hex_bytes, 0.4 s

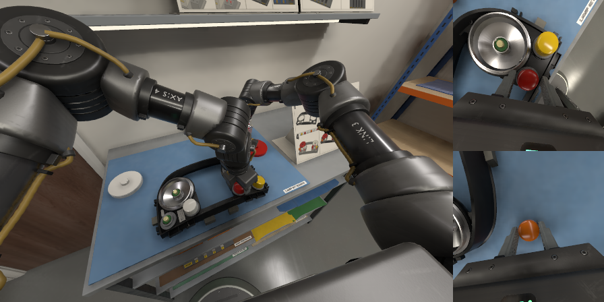R 19 484 552, -32 94 -14, -41 0 91, 41. L 48 433 300, 15 97 17, 63 4 -77, 51. Base. Head -14 43. Camera 519, 0 68 73, 100 0 0

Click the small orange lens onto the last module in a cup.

7FC7F57FF800800800B738408017598027F5801898800800800800800
